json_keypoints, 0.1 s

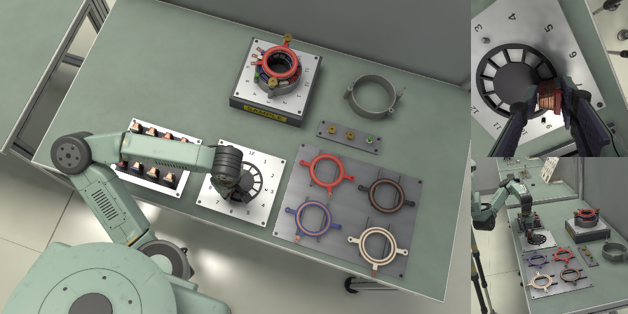R 500 -72 55, 0 0 -100, -87 50 0, 31. Base. Camera 243 -183 1193, 30 10 -95, 32 -95 0
{"arm": {"points": [499.8, -71.5, 174.5, 522.0, -84.6, 54.6, 478.2, -59.3, 54.4]}, "base": [0.0, 0.0, 0.000]}

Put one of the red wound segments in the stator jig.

{"arm": {"points": [499.7, -71.5, 174.8, 526.9, -87.6, 54.9, 473.0, -56.5, 54.7]}}
